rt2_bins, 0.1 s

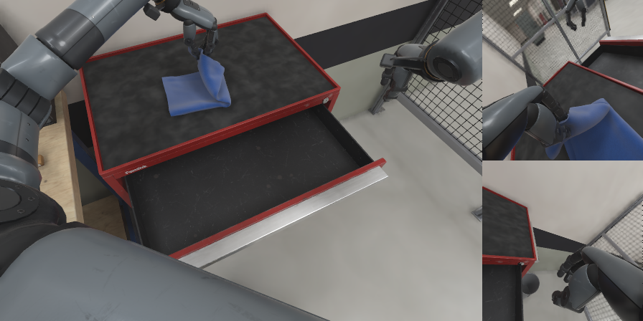R 630 -136 1092, 13 1 -99, 99 6 14, 26, tips 17 25 123, 25 68 125, 6 68 125, -14 68 121. L 637 316 1065, -1 3 -100, -59 81 3, 1, tips 16 -33 124, 24 -51 125, 6 -51 124, -13 -47 121. Camera 115 24 1473, 50 18 -84, 34 -94 0

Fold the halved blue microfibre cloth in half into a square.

0 128 128 128 128 128 128 185 128 128 128 128 128 128 128 128 128 128 128 128 122 136 119 127 127 128 255 128 128 128 128 128 128 128 128 128 128 128 128
